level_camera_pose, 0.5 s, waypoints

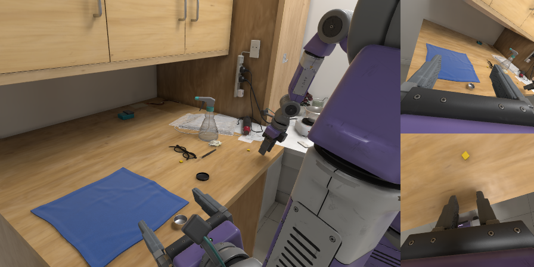R 296 486 983, -22 95 22, 71 0 71, 36. L -32 299 349, -54 7 84, 80 -26 54, 94. Camera 1279, 2 40 92, 100 -4 0
R574622496478595522571500571036 L492575337446507584580474554094

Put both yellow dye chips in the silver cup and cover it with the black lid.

R565622506467594508524500597036
